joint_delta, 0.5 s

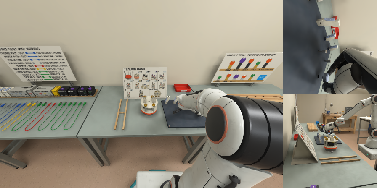R joints 14 3 128 -99 39 45, 532 -291 46, -16 -70 -70, 98 -22 0, 14, tips 21 41 177, 22 89 179, 9 62 94, -15 59 84, -31 57 76. Torso joints 358. Base. Camera 27 157 620, 78 1 -62, 1 -100 0

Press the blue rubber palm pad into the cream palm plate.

R498502499499502501487t501507499i501493499m500500502r500500501l501500501 B500500500
